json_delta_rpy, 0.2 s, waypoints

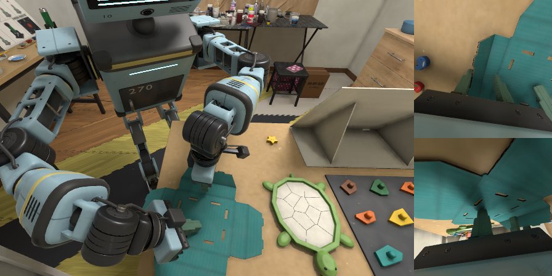R 663 -89 818, 2 70 -71, -100 1 -2, 0. L 568 -2 833, -9 9 -99, 75 -65 -13, 46. Base. Camera 830 -160 1300, -61 36 -70, 49 87 2

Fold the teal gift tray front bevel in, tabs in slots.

{"right": {"position": {"x": -1.0, "y": 0.9, "z": -12.6}, "rotation": {"roll": -1.0, "pitch": 0.7, "yaw": 0.2}}, "left": {"position": {"x": 1.0, "y": 0.1, "z": 2.0}, "rotation": {"roll": -0.5, "pitch": 0.0, "yaw": 0.0}}}
